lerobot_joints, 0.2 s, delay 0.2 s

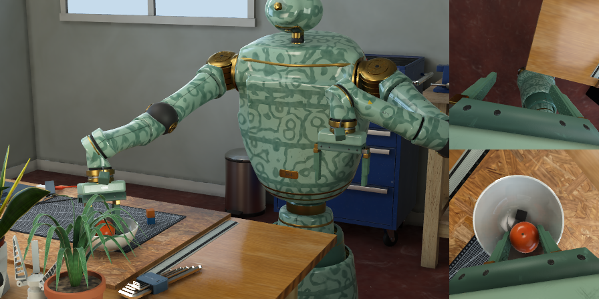R joints 78 13 -30 29 70 -96 -25, 714 -269 49, 19 16 -97, 81 -58 7, 53. L joints 66 52 -49 133 141 -148 131, 388 230 162, 0 0 -100, 0 -100 0, 110. Torso joints 244. Camera 2076 747 670, -87 -43 -24, -45 89 0
{"right_j1.pos": 77.9, "right_j2.pos": 13.1, "right_j3.pos": -29.8, "right_j4.pos": 29.4, "right_j5.pos": 69.9, "right_j6.pos": -95.7, "right_j7.pos": -24.5, "right_grip.pos": 48, "left_j1.pos": 65.8, "left_j2.pos": 52.0, "left_j3.pos": -48.6, "left_j4.pos": 132.9, "left_j5.pos": 141.2, "left_j6.pos": -147.7, "left_j7.pos": 131.1, "left_grip.pos": 100, "t1.pos": 244.0}

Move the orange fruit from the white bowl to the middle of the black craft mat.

{"right_j1.pos": 76.2, "right_j2.pos": 15.2, "right_j3.pos": -28.3, "right_j4.pos": 37.5, "right_j5.pos": 72.3, "right_j6.pos": -102.6, "right_j7.pos": -19.1, "right_grip.pos": 44, "left_j1.pos": 65.8, "left_j2.pos": 52.1, "left_j3.pos": -48.6, "left_j4.pos": 133.0, "left_j5.pos": 141.2, "left_j6.pos": -147.6, "left_j7.pos": 131.1, "left_grip.pos": 100, "t1.pos": 244.0}
